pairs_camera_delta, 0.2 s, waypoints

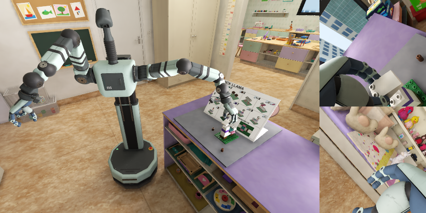R -613 69 691, 3 83 55, -87 29 -40, 47, tips 13 9 104, 20 69 105, 5 69 105, -8 34 55. L 421 88 922, 3 84 55, -54 -45 71, 26, tips 13 -18 104, 21 -57 105, 6 -57 105, -8 -36 47. Base. Camera 752, -3 -84 -55

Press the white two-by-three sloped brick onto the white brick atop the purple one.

R: position x=+0 y=+0 z=+0 grip=+1 thumb thumb_x=+0 thumb_y=+0 thumb_z=+0 index index_x=+0 index_y=+0 index_z=+0 middle middle_x=+0 middle_y=+1 middle_z=+0 ring ring_x=+0 ring_y=+0 ring_z=+0 | L: position x=+4 y=+9 z=+11 rotation rx=+0.2 ry=+2.6 rz=+1.8 grip=-15 thumb thumb_x=+3 thumb_y=-26 thumb_z=-8 index index_x=-2 index_y=+13 index_z=-4 middle middle_x=-1 middle_y=+11 middle_z=-4 ring ring_x=+0 ring_y=+1 ring_z=+1 | base forward=+0 left=+0 turn_left=+0.0
